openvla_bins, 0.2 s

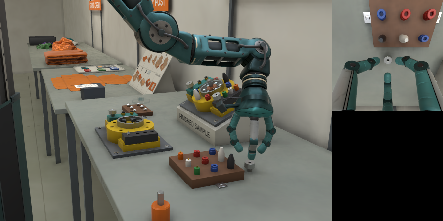R 213 98 920, 0 96 27, 15 -26 95, 42, tips 0 -30 152, 25 15 152, -26 15 153. Base. Camera 400, 0 -96 -27

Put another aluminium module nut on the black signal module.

129 143 132 128 128 128 72 128 128 128 128 128 128 128 128 128 128 128 128
